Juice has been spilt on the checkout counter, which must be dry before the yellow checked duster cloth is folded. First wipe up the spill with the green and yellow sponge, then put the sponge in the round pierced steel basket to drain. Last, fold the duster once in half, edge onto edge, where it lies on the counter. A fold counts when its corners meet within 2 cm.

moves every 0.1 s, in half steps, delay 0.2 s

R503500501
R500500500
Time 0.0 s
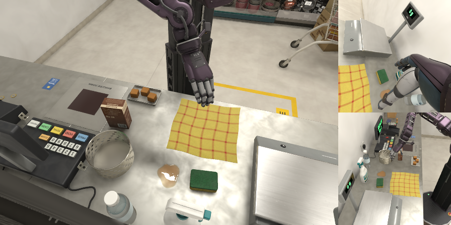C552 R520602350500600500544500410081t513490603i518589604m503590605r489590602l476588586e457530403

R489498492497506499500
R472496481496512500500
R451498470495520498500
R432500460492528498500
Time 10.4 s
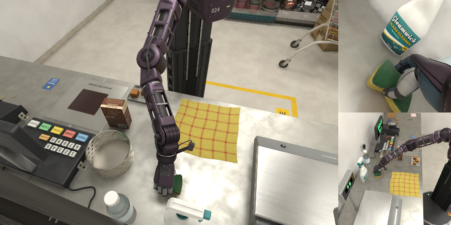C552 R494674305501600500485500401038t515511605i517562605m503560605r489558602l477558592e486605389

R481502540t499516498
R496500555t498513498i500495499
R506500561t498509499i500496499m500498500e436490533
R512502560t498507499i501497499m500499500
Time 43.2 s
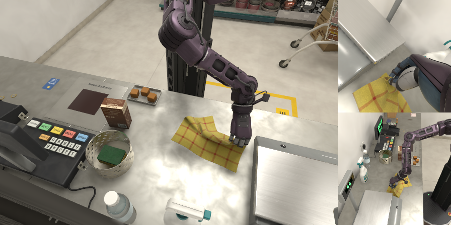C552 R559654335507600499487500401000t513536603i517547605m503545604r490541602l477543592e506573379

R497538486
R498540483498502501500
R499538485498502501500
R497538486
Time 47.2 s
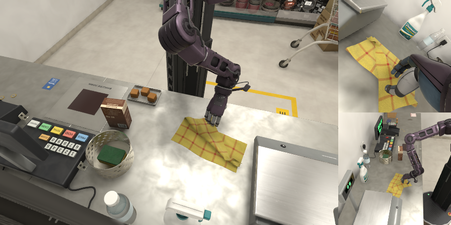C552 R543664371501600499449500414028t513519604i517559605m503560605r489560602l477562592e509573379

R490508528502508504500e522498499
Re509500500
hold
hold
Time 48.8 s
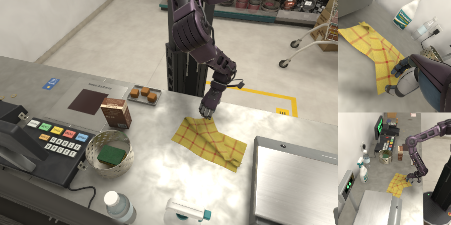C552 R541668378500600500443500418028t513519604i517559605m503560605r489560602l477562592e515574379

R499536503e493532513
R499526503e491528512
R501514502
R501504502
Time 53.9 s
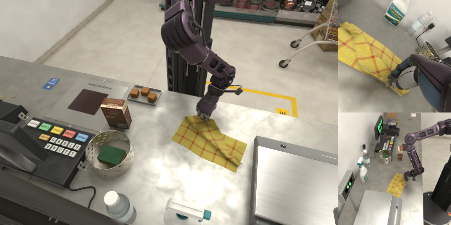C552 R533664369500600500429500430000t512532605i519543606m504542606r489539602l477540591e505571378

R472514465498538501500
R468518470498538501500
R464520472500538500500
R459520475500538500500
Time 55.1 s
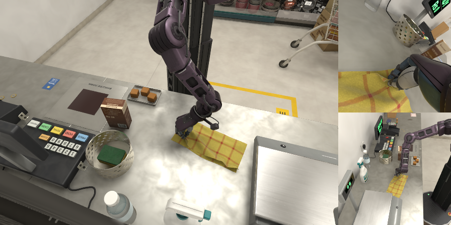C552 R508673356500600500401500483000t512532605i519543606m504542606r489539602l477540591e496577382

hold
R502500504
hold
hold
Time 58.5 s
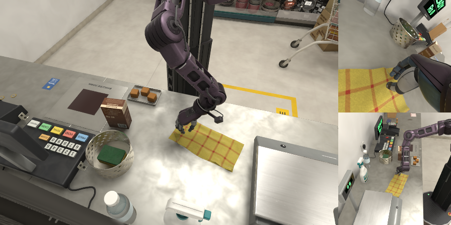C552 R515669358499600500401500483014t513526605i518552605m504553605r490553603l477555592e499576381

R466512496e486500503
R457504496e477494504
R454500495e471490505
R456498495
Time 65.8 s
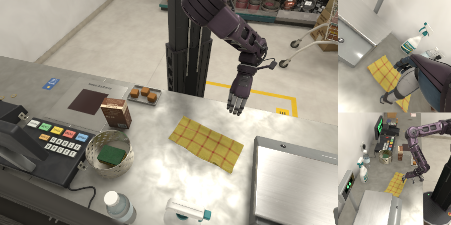C552 R561638366500600499462499408070t512498605i518581606m503581605r490581603l477580590e521552375

done
